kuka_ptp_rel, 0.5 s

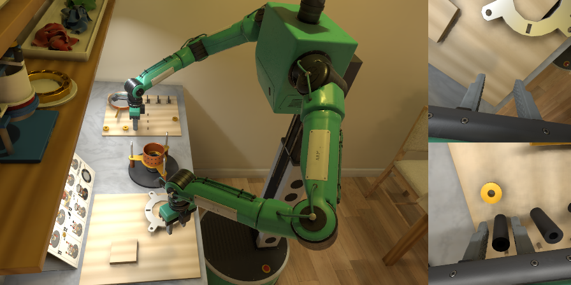R joints 45 34 -69 71 57 -73 35, 621 -265 39, 0 0 -100, 0 -100 0, 34. L joints 33 64 -61 107 61 -75 -20, 469 383 131, 0 0 -100, -87 -50 0, 42. Torso joints 901. Base. Camera 562 965 1015, -21 -73 -65, -98 15 14

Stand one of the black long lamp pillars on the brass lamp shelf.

R: PTP_REL {A1 0.05, A2 -0.11, A3 0.00, A4 -0.13, A5 0.04, A6 -0.07, A7 -0.07}
R: GRIP(0.0)
